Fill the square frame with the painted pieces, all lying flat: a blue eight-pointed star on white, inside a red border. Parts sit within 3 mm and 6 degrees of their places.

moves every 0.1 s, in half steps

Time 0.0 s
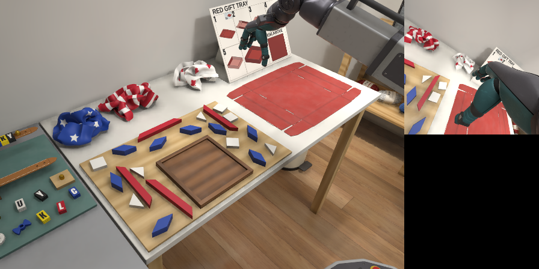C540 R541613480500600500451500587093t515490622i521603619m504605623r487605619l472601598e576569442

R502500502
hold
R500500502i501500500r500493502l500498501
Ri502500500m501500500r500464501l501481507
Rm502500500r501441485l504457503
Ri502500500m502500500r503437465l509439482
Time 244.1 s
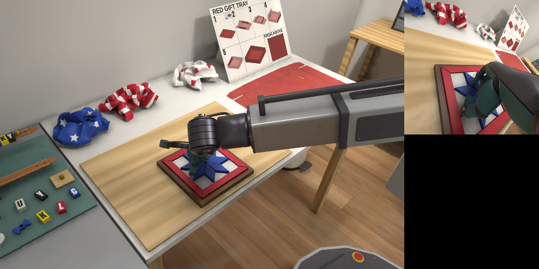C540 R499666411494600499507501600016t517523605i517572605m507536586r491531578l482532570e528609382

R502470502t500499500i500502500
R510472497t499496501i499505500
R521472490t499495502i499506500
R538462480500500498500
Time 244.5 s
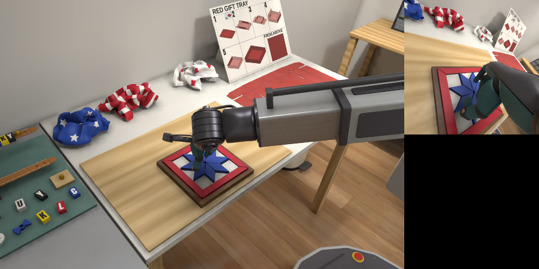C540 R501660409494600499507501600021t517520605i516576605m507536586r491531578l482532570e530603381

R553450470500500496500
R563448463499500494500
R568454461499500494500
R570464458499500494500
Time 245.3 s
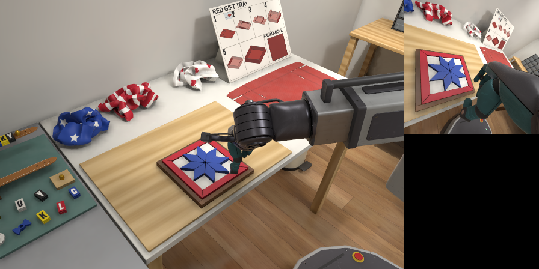C540 R524646395499600499507501600025t516518607i516578605m507536586r491531578l482532570e550591370

R502500502500500498500
hold
hold
hold
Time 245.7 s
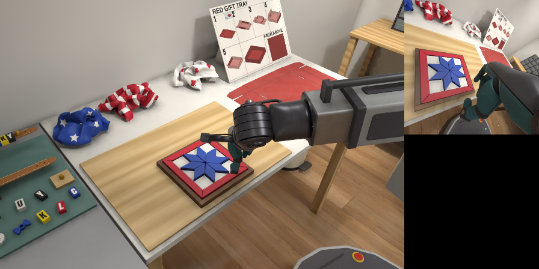C540 R524646395500600500507500600025t516518607i516578605m507536586r491531578l482532570e550591370

hold
hold
hold
hold
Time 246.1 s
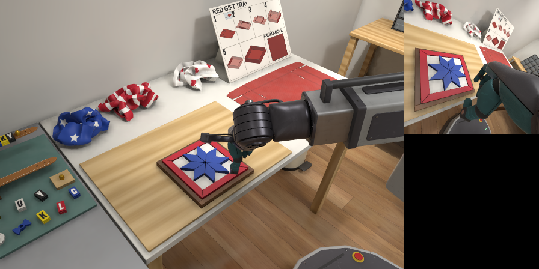C540 R524646395500600500507500600025t516518607i516578605m507536586r491531578l482532570e550591370

hold
hold
hold
hold
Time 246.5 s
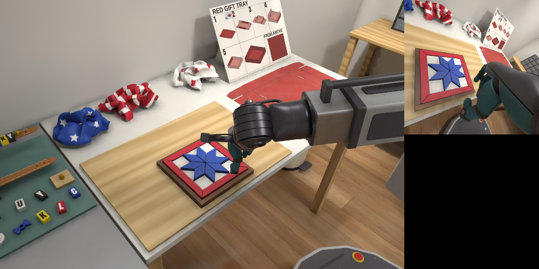C540 R524646395500600500507500600025t516518607i516578605m507536586r491531578l482532570e550591370

done
